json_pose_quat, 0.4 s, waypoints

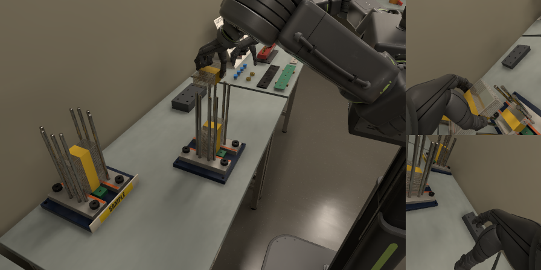R 503 -309 245, 0 0 -100, 92 40 0, 77, tips 13 -6 105, 20 84 105, 6 83 105, -9 34 55, -18 33 50. L 505 28 342, 0 0 -100, -99 12 0, 50, tips 13 -9 105, 20 -71 105, 5 -71 105, -9 -36 47, -18 -35 43. Base. Camera 215 734 691, 33 -72 -61, -91 -42 1
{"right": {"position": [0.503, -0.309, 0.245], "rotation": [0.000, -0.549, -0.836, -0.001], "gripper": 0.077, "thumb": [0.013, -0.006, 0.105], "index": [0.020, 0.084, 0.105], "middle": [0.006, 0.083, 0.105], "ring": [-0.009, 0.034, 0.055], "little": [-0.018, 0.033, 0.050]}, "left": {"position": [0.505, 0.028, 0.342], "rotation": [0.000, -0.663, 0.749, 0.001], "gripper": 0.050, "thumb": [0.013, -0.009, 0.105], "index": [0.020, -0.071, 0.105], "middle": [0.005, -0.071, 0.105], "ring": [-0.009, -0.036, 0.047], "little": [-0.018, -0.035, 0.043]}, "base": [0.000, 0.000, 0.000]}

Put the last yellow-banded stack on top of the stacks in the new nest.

{"right": {"index": [0.020, 0.083, 0.105], "middle": [0.005, 0.083, 0.105]}, "left": {"position": [0.504, 0.011, 0.329], "rotation": [0.002, -0.703, 0.712, 0.002], "gripper": 0.035, "thumb": [0.014, -0.029, 0.101], "index": [0.020, -0.060, 0.105], "middle": [0.005, -0.060, 0.103]}}
